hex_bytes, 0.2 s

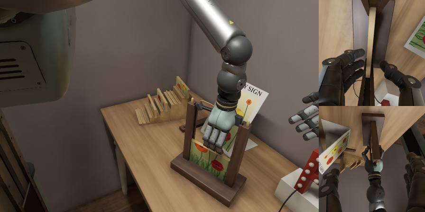R 352 269 413, -50 79 36, -58 0 -82, 126, tips 0 -75 145, 23 74 147, 0 74 147, -23 74 147. L 197 467 520, 0 100 1, 68 0 74, 28, tips 0 24 145, 23 -22 147, 0 -22 146, -23 -22 146. Base. Camera 1399, 0 53 85, 100 0 0

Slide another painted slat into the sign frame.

7FD8047FF80080080000080080080080080080080080080080080080080C932783800800800C5C800800800800800800800800800800800800800800800
